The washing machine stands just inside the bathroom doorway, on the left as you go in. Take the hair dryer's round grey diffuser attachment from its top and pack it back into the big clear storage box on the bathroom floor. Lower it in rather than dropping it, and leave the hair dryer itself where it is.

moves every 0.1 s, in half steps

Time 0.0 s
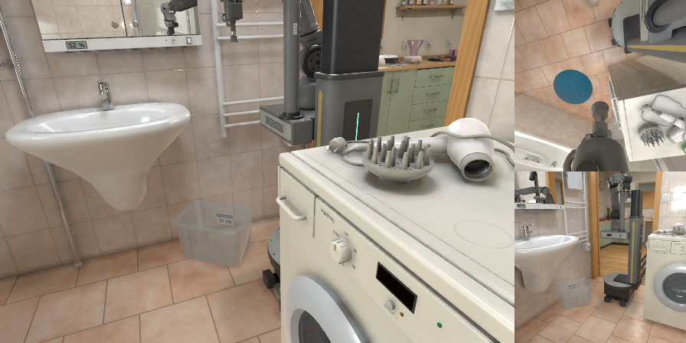C523 R486503478500600500594500534040e526445555

hold
B500500502
B500500508
B500500516
B500500524
B500500531
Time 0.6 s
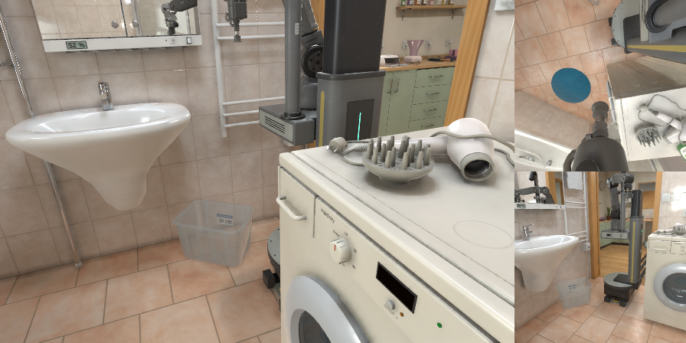C523 R489503474500600500593500538040e525445554

B500500539
B500500546
B500500552
B500500557
B500500563
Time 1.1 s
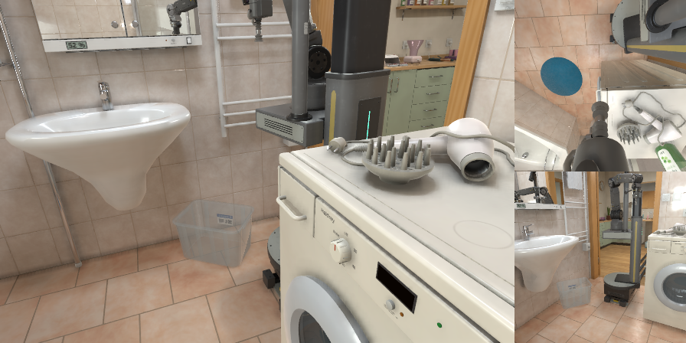C523 R504503463500600500584500554040e525445547

B500500568
B500500572
B500500575
B500500578
B500500580
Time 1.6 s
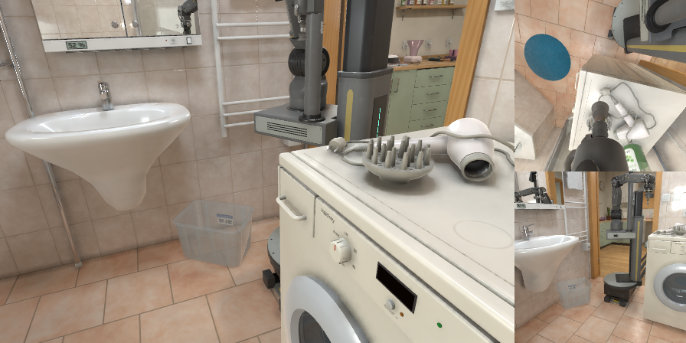C523 R531503451500600500566500576040e527445538

B500500580
B500500580
B500500581
B500500579
B500500577
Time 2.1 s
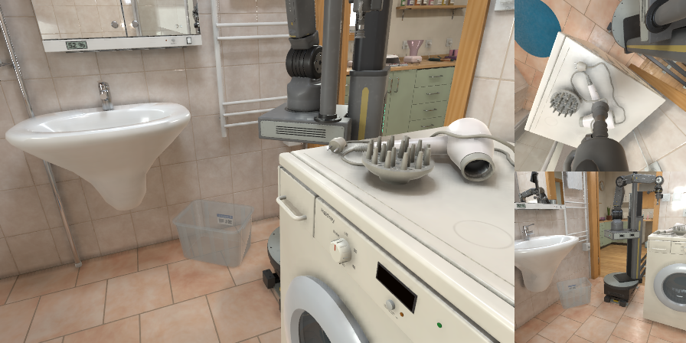C523 R563503447500600500539500592040e533445529

B500500574
B500500571
B500500567
B500500562
B500500556
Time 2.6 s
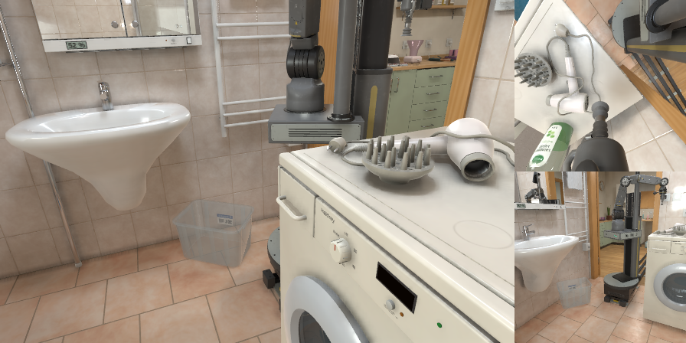C523 R590503451500600500513500599040e539445522

B500500550
B500500544
B500500537
B500500529
B500500521
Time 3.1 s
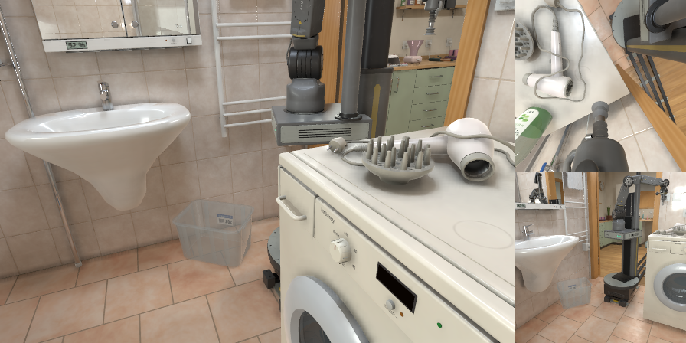C523 R605503458500600500497500600040e544445520

B500500514
B500500507
hold
hold
hold
E489500
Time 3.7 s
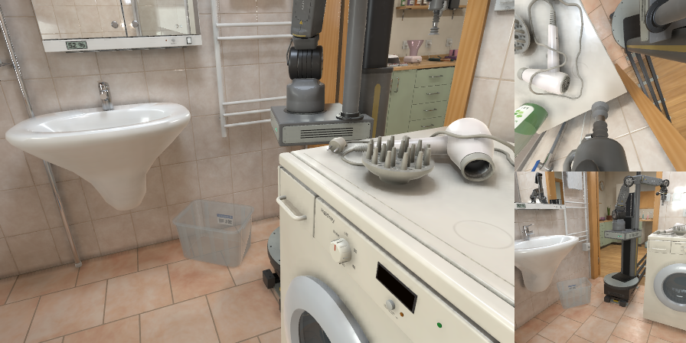C523 R608503459500600500495500600040e545445519

E466500
E434500
E403500
E377500
E358500
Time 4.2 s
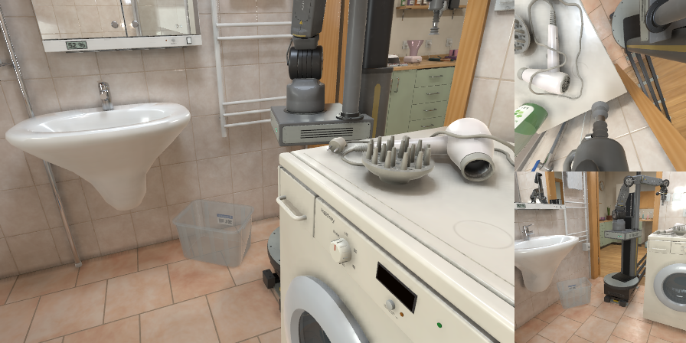C523 R608503459500600500495500600040e545445519

E350500
E351500
E363500
E384500
E413500
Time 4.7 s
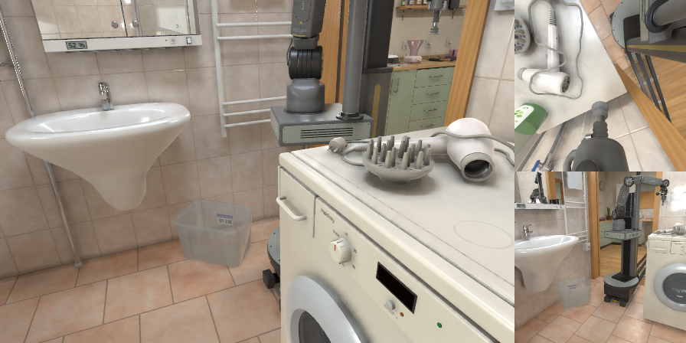C523 R608503459500600500495500600040e545445519

E448500
hold
hold
hold
hold
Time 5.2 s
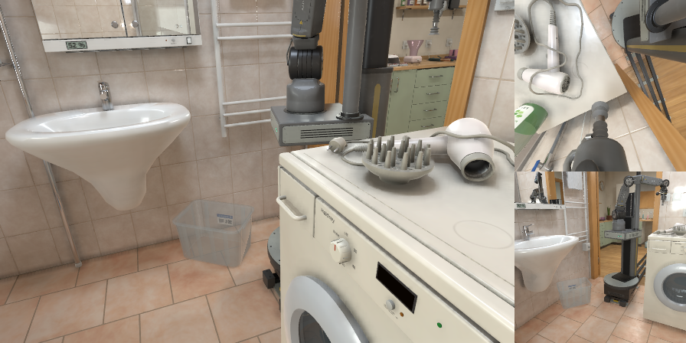C523 R608503459500600500495500600040e545445519

hold
hold
R493504490500494500500
R484510475500488500500
R471518455500480500500
R460524440500470500500
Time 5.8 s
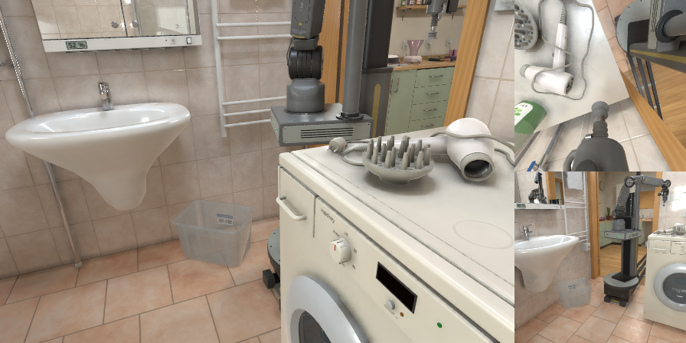C523 R603506452500600500482500598040e543447515

R453528427500466500500
R450530420500466500500
R449532418500466500500
R447534417500466500500
R447536417497466500500
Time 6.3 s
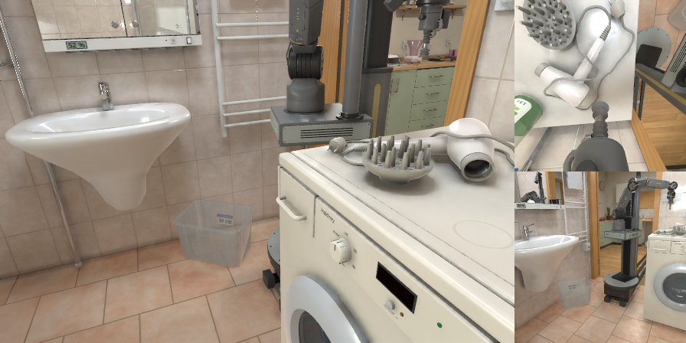C523 R589515429500600501451499587040e537456500

R447538417497464500500e477550445
R449540418500464500500e479556441
R450544417500466500500e488558443
R452550421499466502500e493560450
R454556428499466502500
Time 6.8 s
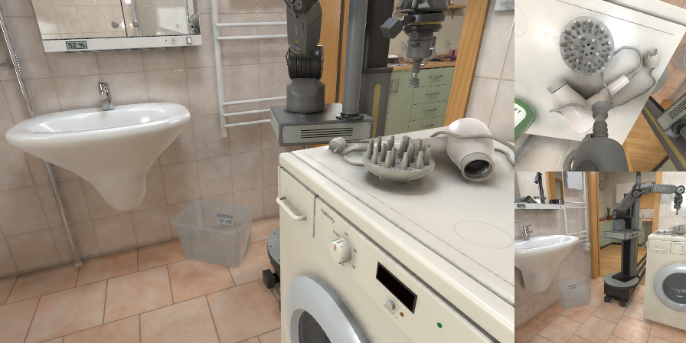C523 R575527407500600500425499566040e533472485

R458562433498466499500
R464562442498466499500
R471556453499466502500
R479548461499470502500
R485536474500484500500
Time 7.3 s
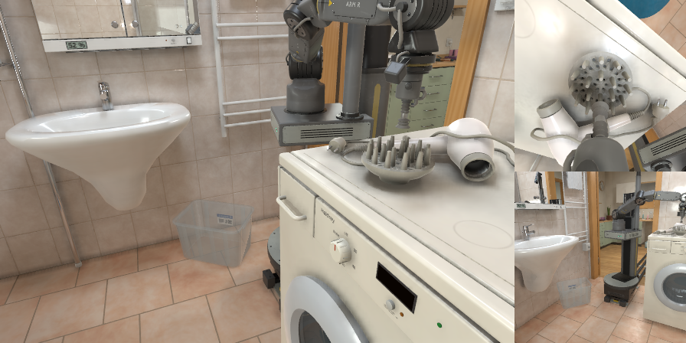C523 R567542394500600500409500542040e534488475

R492524484
R498512493
hold
hold
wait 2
R496502502
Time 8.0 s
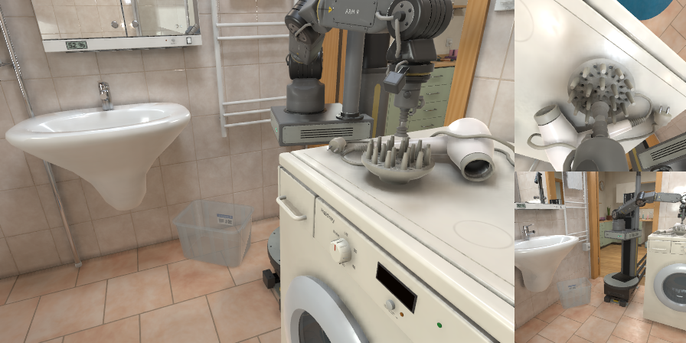C523 R565545392500600500409500541040e535490473

R494506505
R495510506
R498510503
R499510502
R499512502500500500460
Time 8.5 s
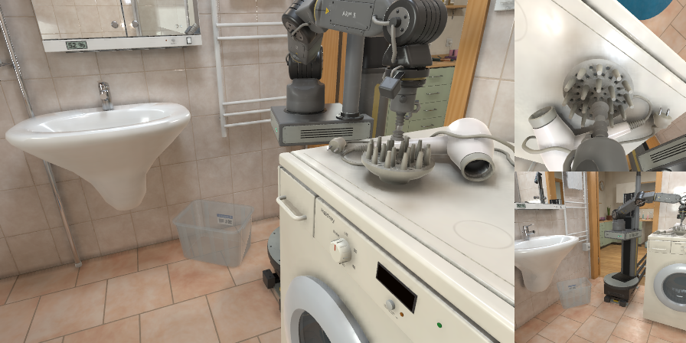C523 R564547393500600500409500541040e533490474

R499512502
R500512500
R500510500
R500510500
R500500500
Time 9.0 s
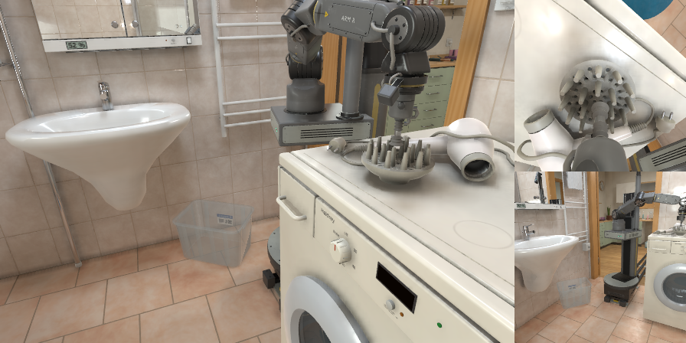C523 R564550393500600500409500541000e532490473

hold
hold
hold
hold
hold
R500488500
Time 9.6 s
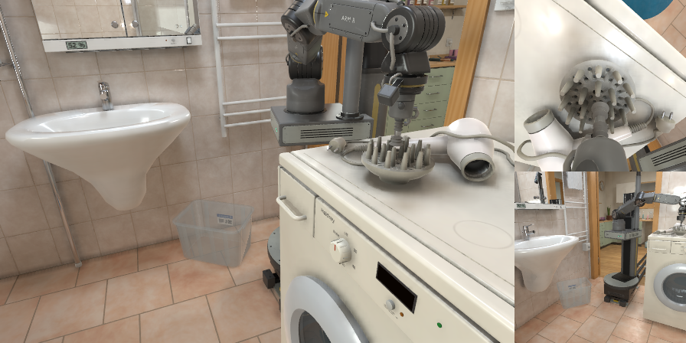C523 R564550393500600500409500541000e532490473

R499474502
R493456510
R480444520
R459442537
R440448555
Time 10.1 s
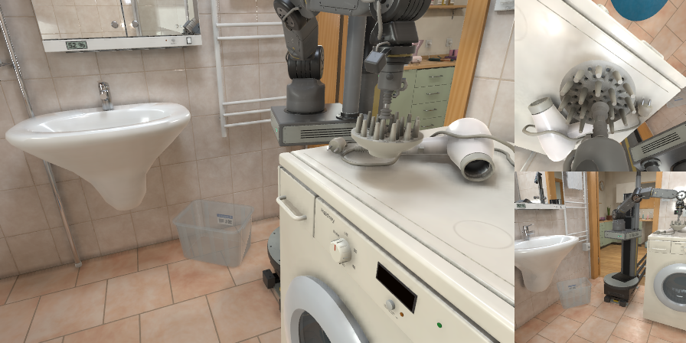C523 R558536399500600500409500541000e528482479

R427464570
R420480575e430442572
R417492573501504498500
R414498573501506498500
R416504574500506500500
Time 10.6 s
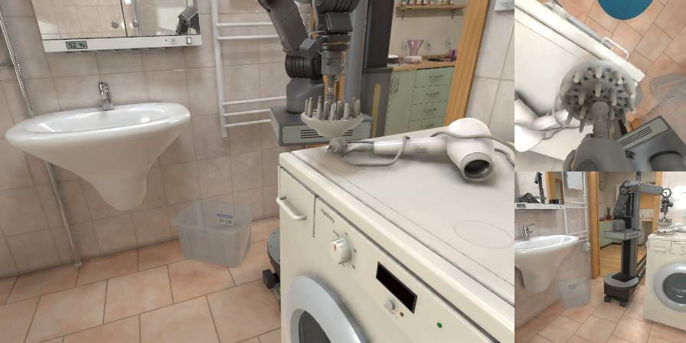C523 R535533419500600499410500543000e511465499

R416510574502508501500
R416512571503508500500
R418512568501506498500e474476568
R421514571500506500500e479478567
R424518573502508501500e486480565
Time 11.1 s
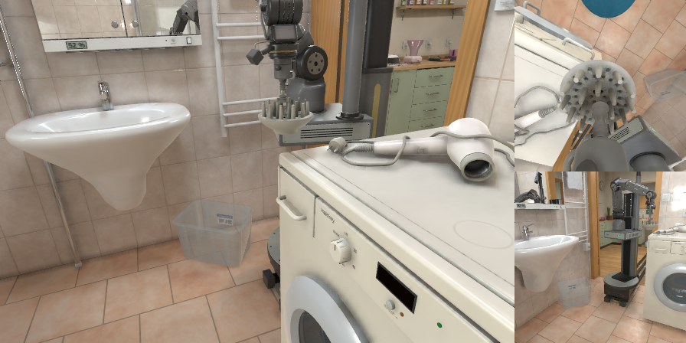C523 R513537440500600500413500550000e504457519

R429526574502508501500
R432534574500508500500
R436542574500506500500
R440550575500506500500
R447558573500508500500
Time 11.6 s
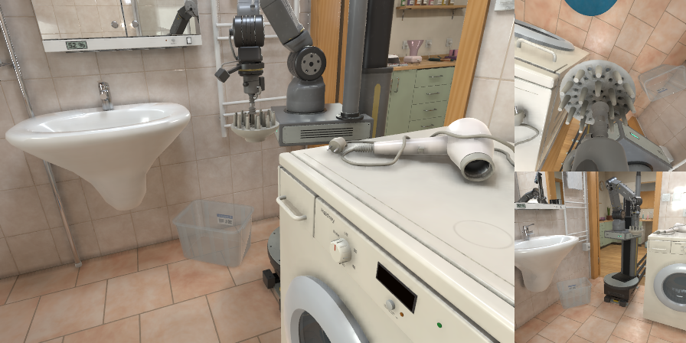C523 R495548460500600499417500556000e502453534

R453564572500508500500
R454568571502506501500e475512526
R456572572500508500500
R458574571500508500500
R462576569500506500500
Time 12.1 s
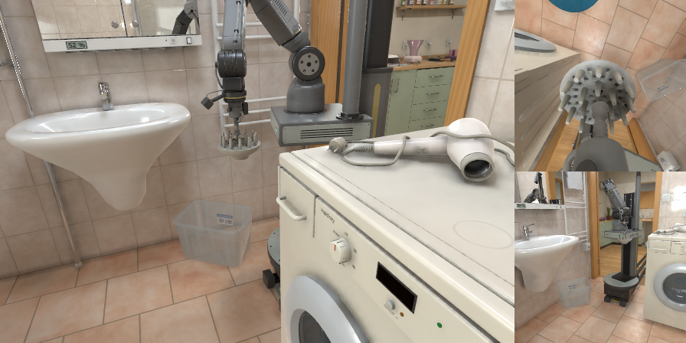C523 R484566478500600500421500561000e495456541

R464576568500506500500
R465576569502508501500
R467574570502508501500
R466574572500508500500
R466578575500506500500e460538510
